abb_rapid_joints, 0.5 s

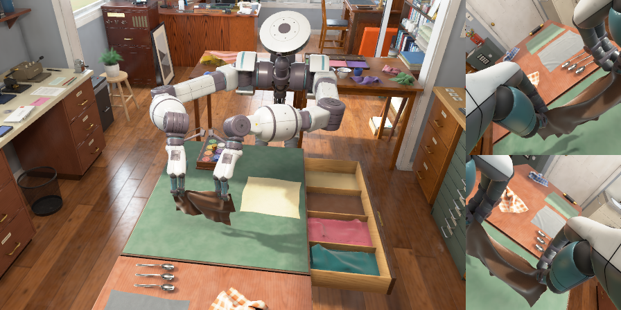R joints 120 48 -74 77 69 -67 23, 955 -334 991, 3 -1 -100, 99 11 3, 0, tips 21 52 152, 28 70 154, 7 66 153. L joints 126 4 -83 63 57 -74 55, 954 -173 993, 4 0 -100, -99 10 -4, 0, tips 17 -55 150, 26 -69 154, 4 -69 154. Torso joints 326. Base. Camera 1984 12 1849, -83 -12 -55, -14 99 0
T_ROB_R: MoveAbsJ [120.1,47.6,-73.6,77.1,68.9,-66.7,23.4], vmax, fine, tool0;
T_ROB_R: g_MoveTo 0.0;
T_ROB_R: Set_thumb [21.2,51.7,151.6];
T_ROB_R: Set_index [28.1,69.7,154.0];
T_ROB_R: Set_middle [6.6,66.0,153.0];
T_ROB_L: MoveAbsJ [126.4,4.4,-83.4,62.6,57.1,-73.5,55.3], vmax, fine, tool0;
T_ROB_L: g_MoveTo 0.0;
T_ROB_L: Set_thumb [16.9,-55.2,150.3];
T_ROB_L: Set_index [25.5,-69.1,154.1];
T_ROB_L: Set_middle [4.4,-69.3,153.9];
Set_torso [325.8];
Set_base [0.0,0.0,0.0];

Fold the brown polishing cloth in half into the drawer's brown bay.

T_ROB_R: MoveAbsJ [120.1,47.5,-74.9,86.1,65.7,-69.3,32.9], vmax, fine, tool0;
T_ROB_R: Set_thumb [26.2,84.3,135.5];
T_ROB_R: Set_index [29.0,45.9,142.9];
T_ROB_R: Set_middle [6.8,56.7,148.0];
T_ROB_L: MoveAbsJ [125.7,14.2,-83.2,76.5,57.1,-76.1,58.5], vmax, fine, tool0;
T_ROB_L: Set_thumb [25.6,-84.5,136.1];
T_ROB_L: Set_index [29.2,-44.9,143.1];
T_ROB_L: Set_middle [6.1,-57.7,148.5];
